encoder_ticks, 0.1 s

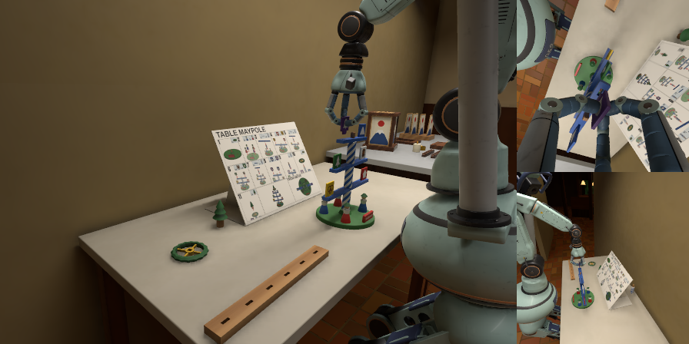R joints -4 -19 136 -1 51 5, 249 19 295, 4 0 -100, 100 0 4, 3, tips 0 -13 132, 6 4 132, -7 4 132. Torso joints 224. Base. Camera -170 825 393, 65 -71 -26, -73 -68 2
1997,1829,3599,2034,2626,2105,3,0,-13,132,6,4,132,-7,4,132,224,0,0,2048

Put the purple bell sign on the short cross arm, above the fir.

1996,1830,3609,2036,2607,2100,0,0,-8,130,2,1,129,-3,1,129,224,0,0,2048
